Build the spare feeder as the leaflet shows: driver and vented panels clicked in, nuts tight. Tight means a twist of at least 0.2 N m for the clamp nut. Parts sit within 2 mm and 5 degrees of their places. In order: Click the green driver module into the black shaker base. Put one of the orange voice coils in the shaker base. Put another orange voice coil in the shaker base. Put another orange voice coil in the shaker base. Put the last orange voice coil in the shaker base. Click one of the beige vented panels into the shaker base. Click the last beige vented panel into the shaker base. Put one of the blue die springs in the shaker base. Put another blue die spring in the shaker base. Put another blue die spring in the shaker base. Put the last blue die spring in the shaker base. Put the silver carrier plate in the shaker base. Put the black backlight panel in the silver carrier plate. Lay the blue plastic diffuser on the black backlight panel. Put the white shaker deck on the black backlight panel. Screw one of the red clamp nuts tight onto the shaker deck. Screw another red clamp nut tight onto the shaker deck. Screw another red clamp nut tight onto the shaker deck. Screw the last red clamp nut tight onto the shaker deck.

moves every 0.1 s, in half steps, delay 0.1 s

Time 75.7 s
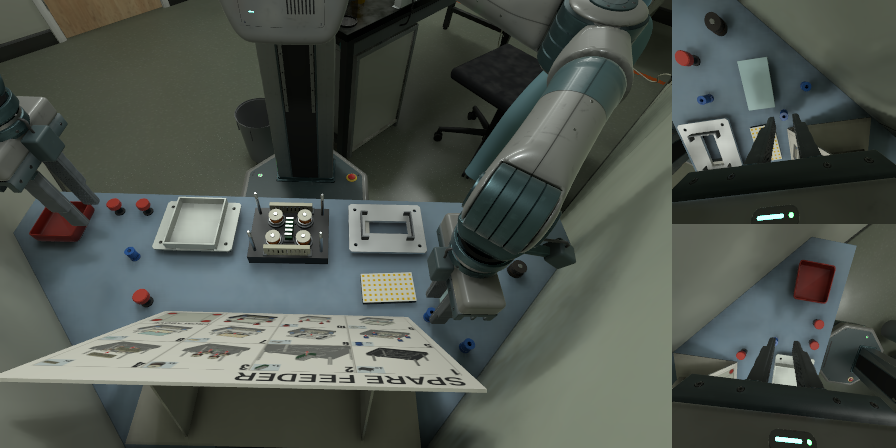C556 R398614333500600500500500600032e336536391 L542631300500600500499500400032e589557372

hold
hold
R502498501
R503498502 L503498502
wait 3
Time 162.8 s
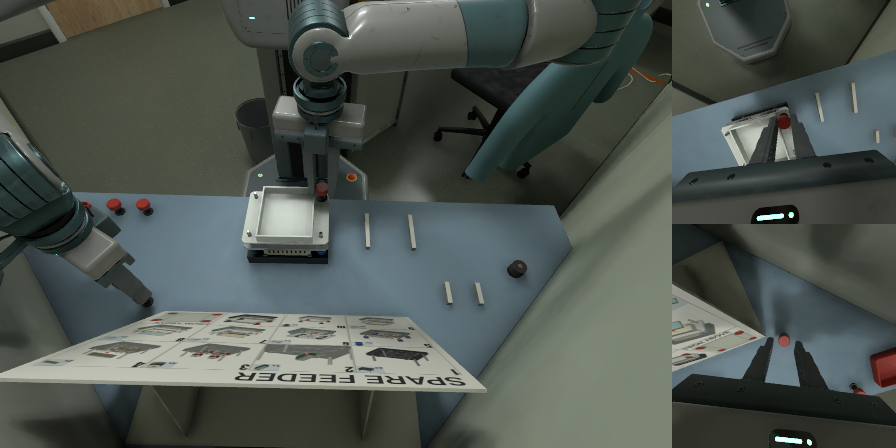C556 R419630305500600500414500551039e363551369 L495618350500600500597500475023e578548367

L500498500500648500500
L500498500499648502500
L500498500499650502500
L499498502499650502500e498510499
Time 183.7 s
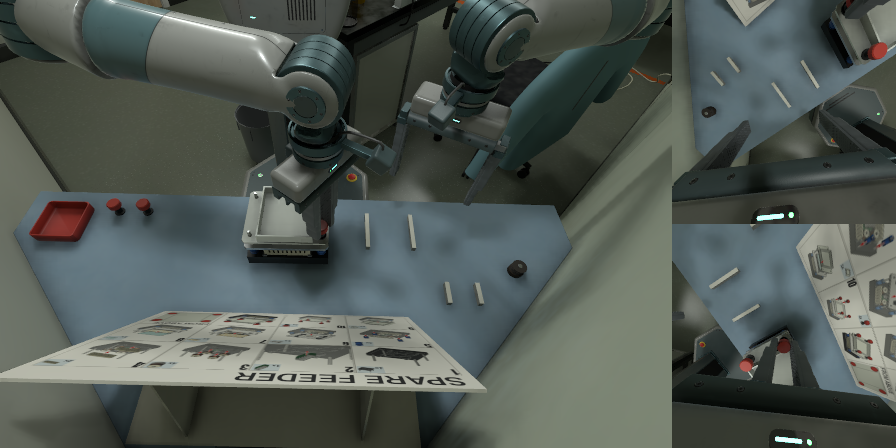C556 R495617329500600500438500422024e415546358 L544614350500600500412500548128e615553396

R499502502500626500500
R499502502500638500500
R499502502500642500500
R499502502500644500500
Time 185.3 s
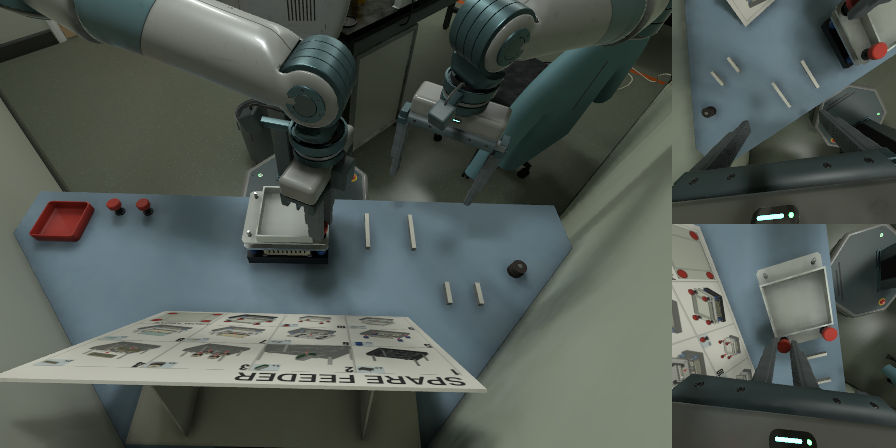C556 R495617328500600500550500587024e418534360 L544614350500600500412500548128e615554396

R499502502500644500500e514476507
R499500502500646500500
R499500502500646500500
R499500502500646500500
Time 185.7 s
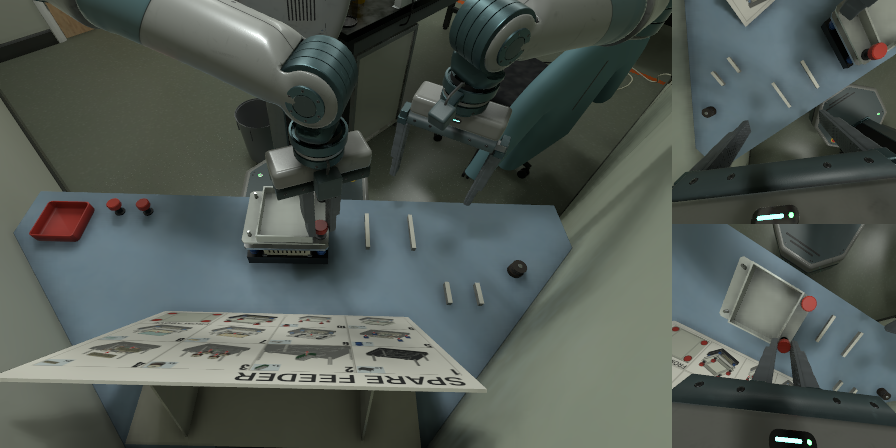C556 R495617328500600500597500525024e419529362 L544614350500600500412500548128e615553396

R499500502500644500500e521470512
R499500502500644500500
R499500502500644500500
R499500502500644500500
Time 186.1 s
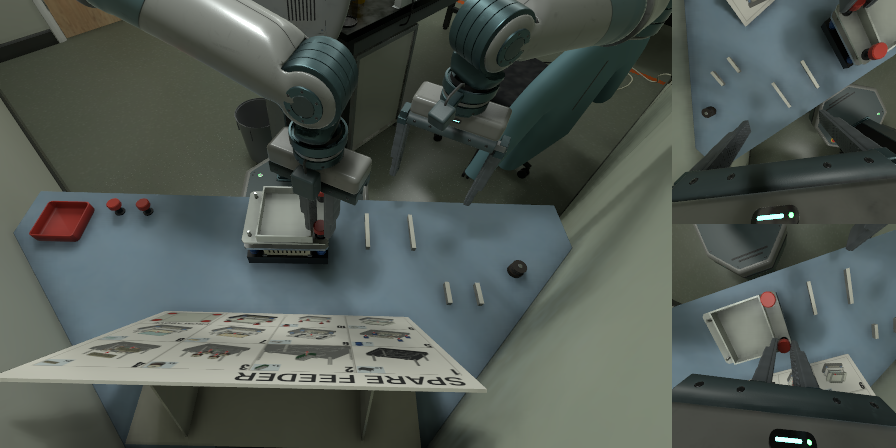C556 R495617328500600500584500446024e422524364 L544614350500600500412500548128e615554396

R499500502500644500500
R499500502500636500500
R499500502500600500500
hold
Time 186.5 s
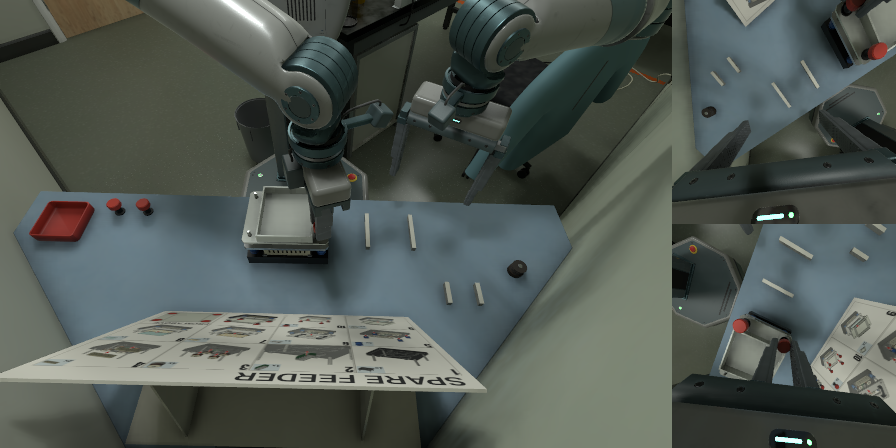C556 R495617328500600500520500402024e425518366 L544614350500600500412500548128e615554396

hold
hold
hold
hold
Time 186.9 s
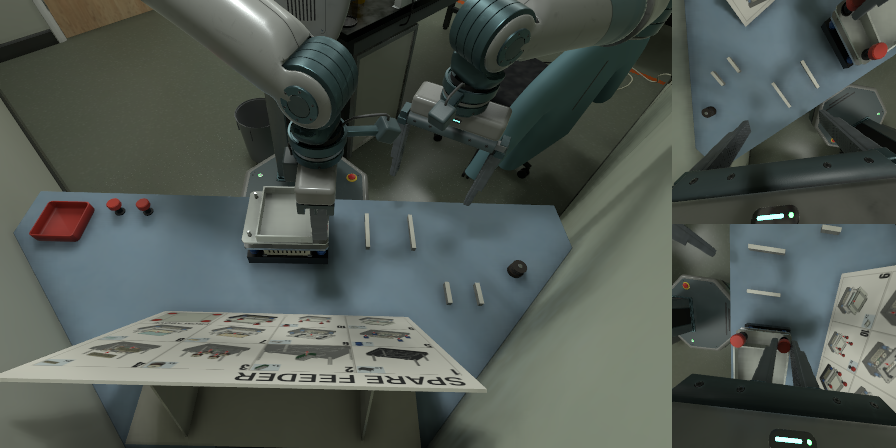C556 R495617328500600500496500400024e427516367 L544614350500600500412500548128e615554396

R499500502500492500510
R499500502500478500509
R498500503500440500500
R498498503500402500500
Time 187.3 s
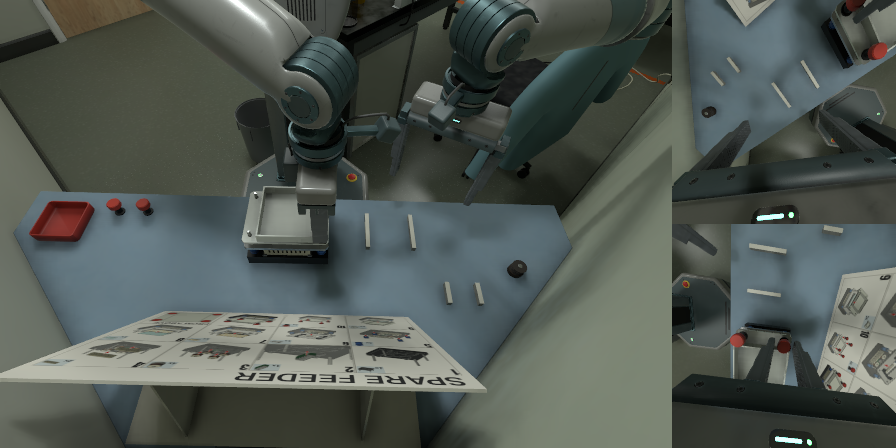C556 R495618328500600500499500400033e427517367 L544614350500600500412500548128e615554396

R496498502500374500500
R496498502498362499500
R497498501498358499500
R499498502498356499500
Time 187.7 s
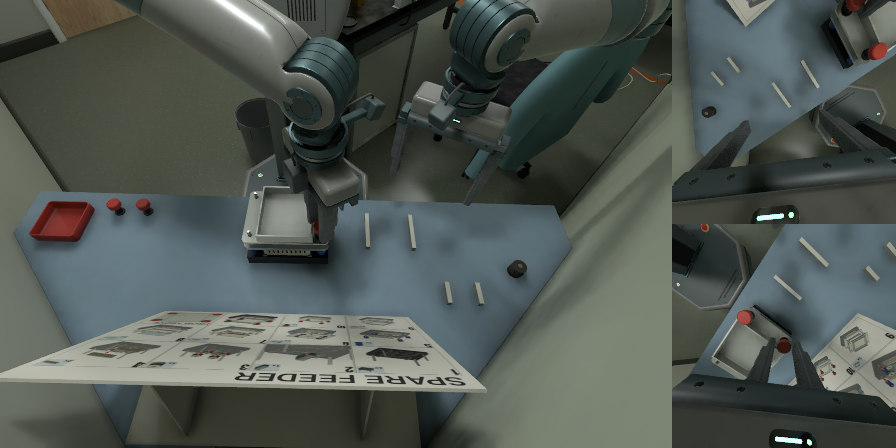C556 R495618329500600500557501418033e423522365 L544614350500600500412500548128e615553396

R499498502500356500500
R498498503500356500500e491534489
R498498503500356500500
R499498502500356500500
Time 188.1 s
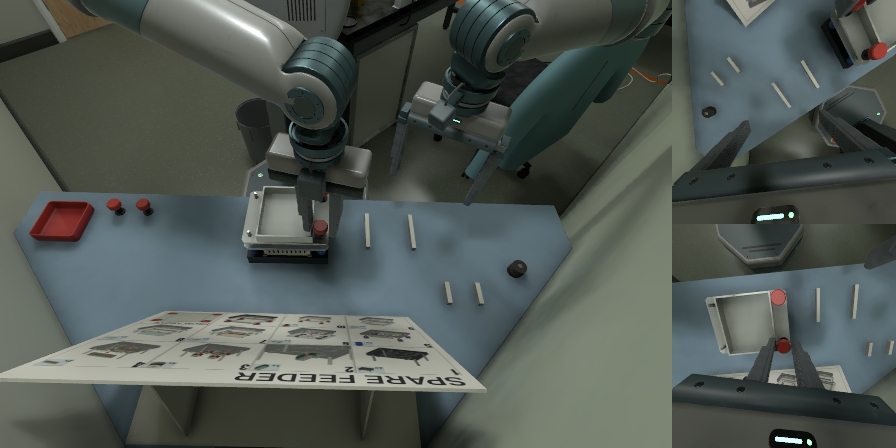C556 R495618329500600500599500485033e420527362 L544614350500600500412500548128e615553396

R499500502500358500500
R497498501500358500500
R497498501500356500500
R498498503500356500500
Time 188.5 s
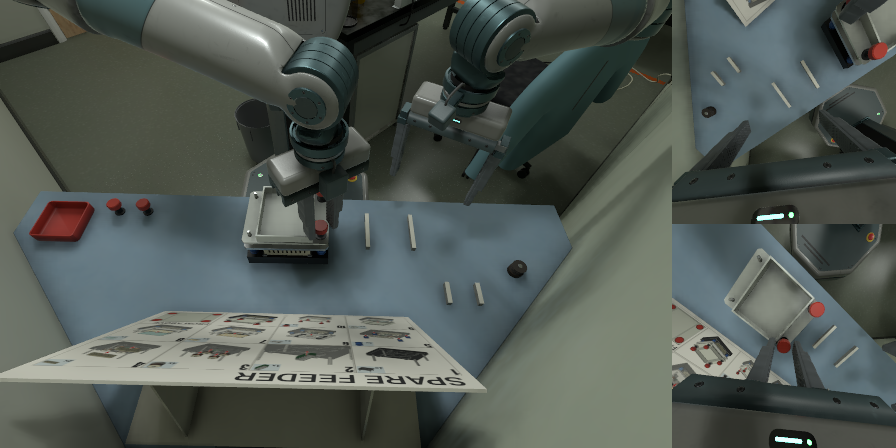C556 R495618328499600500580500561033e419532361 L544614350500600500412500548128e615554396

R498498503501356498500e494526494
R499498502501356498500
R497498501500356500500
R499498502498356499500
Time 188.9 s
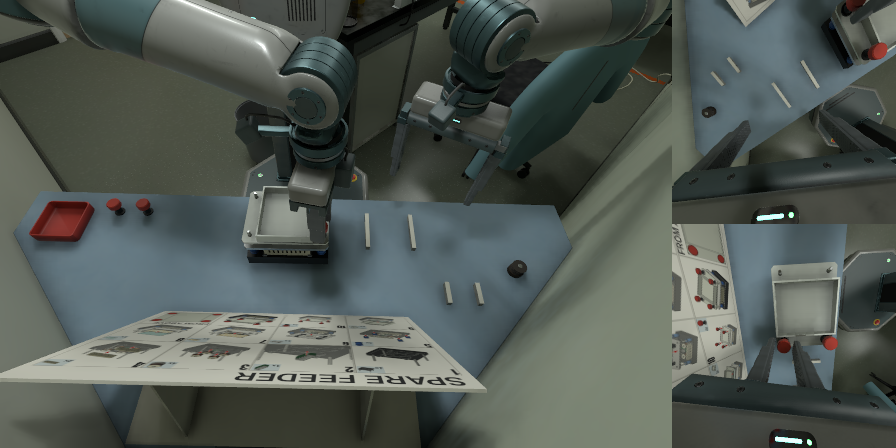C556 R495618328500600500511500599033e417536360 L544614350500600500412500548128e615553396

R498498503498356499500
R498498503500356500500
R498498503500356500500
R499500502500356500500
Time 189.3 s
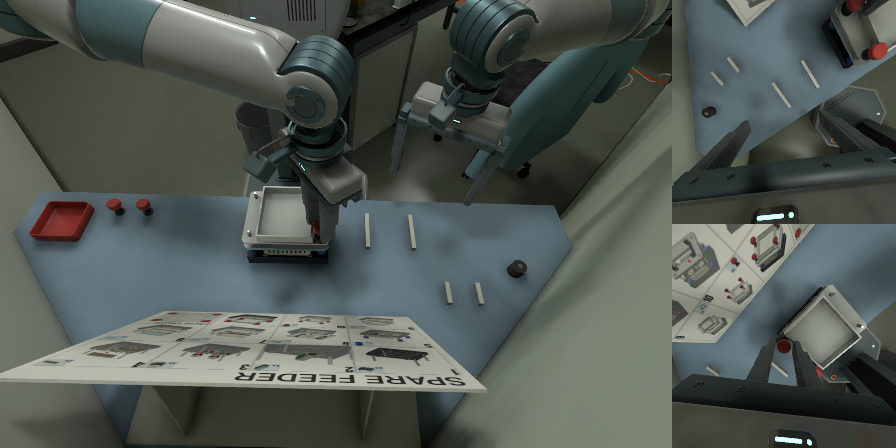C556 R495618328500600500435500576033e416540359 L544614350500600500412500548128e615553396

R499498502500356500500e501516498
R499498502500356500500
R498498503500356500500
R498498503500356500500
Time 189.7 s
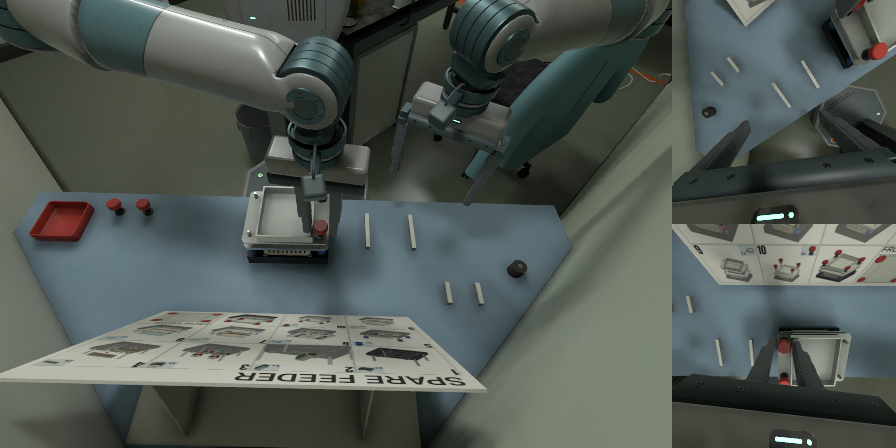C556 R495618328500600500400500506033e415543359 L544614350500600500412500548128e615553396

R496498502500356500500
R499498502500364500467
R499498502500404500500
R499500502500456500500
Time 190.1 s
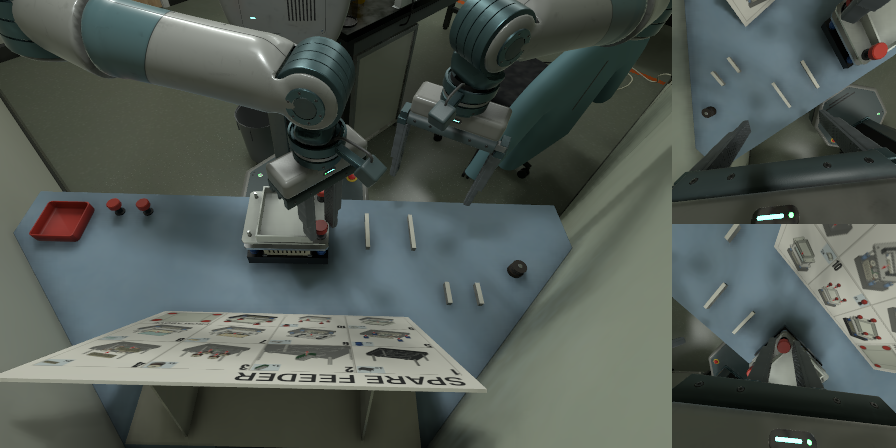C556 R495618329500600501427501432024e415545358 L544614350500600500412500548128e615553396

R499500502500528500500
R499500502500586500500
R499500502500624500500e506486502
R499500502500640500500
